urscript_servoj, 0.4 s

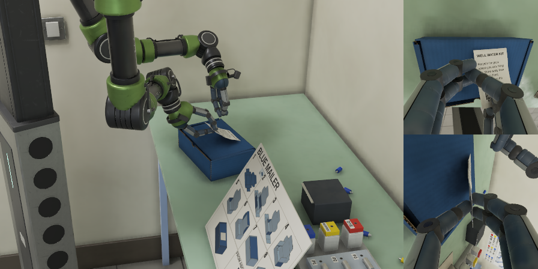R joints -48 -3 88 -21 -84 65, 464 -26 133, 80 -32 -51, 53 -2 85, 0, tips 0 -6 145, 12 7 146, -12 6 147. L joints -8 16 72 54 -87 85, 547 29 146, 2 -24 -97, -15 -96 24, 0, tips 0 1 142, 12 -1 144, -12 0 145. Torso joints 808. Base. Camera -459 -1439 1043, 47 74 -48, 85 -53 0
servoj([-0.8300, -0.0495, 1.5341, -0.3652, -1.4737, 1.1283]) # right
rq_move(255) # right
set_thumb([0.000, -0.006, 0.145]) # right
set_index([0.012, 0.007, 0.146]) # right
set_middle([-0.012, 0.006, 0.147]) # right
servoj([-0.1470, 0.2715, 1.2535, 0.9422, -1.5104, 1.4913]) # left
rq_move(255) # left
set_thumb([0.000, 0.001, 0.142]) # left
set_index([0.012, -0.001, 0.144]) # left
set_middle([-0.012, 0.000, 0.145]) # left
set_torso([0.808])
set_base([0.000, 0.000, 0.0000])

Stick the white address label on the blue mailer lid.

servoj([-0.8010, -0.0228, 1.4916, -0.2601, -1.5278, 1.0700]) # right
set_thumb([0.000, 0.003, 0.141]) # right
set_index([0.012, 0.000, 0.142]) # right
set_middle([-0.012, -0.003, 0.143]) # right
servoj([-0.2324, 0.2951, 1.1620, 1.0090, -1.3885, 1.5095]) # left
set_thumb([0.000, -0.018, 0.130]) # left
set_index([0.012, 0.016, 0.135]) # left
set_middle([-0.012, 0.017, 0.135]) # left
